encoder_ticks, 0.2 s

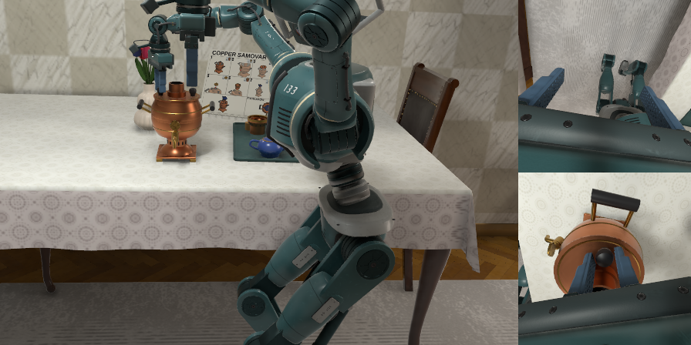R joints -34 129 15 69 -51 80 -31, 470 -523 1024, 0 -1 -100, 40 -91 0, 29. L joints -13 143 46 95 145 -101 40, 352 224 1230, 0 0 -100, 0 -100 0, 110. Torso joints 342. Base. Camera 334 1353 1466, -11 -92 -37, -99 9 5
1659,3512,2216,2833,1463,2962,1691,29,1902,3680,2571,3132,3698,900,2503,110,342,0,0,2048

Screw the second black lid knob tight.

1657,3502,2234,2835,1446,2969,1565,29,1902,3680,2571,3132,3698,900,2503,110,342,0,0,2048
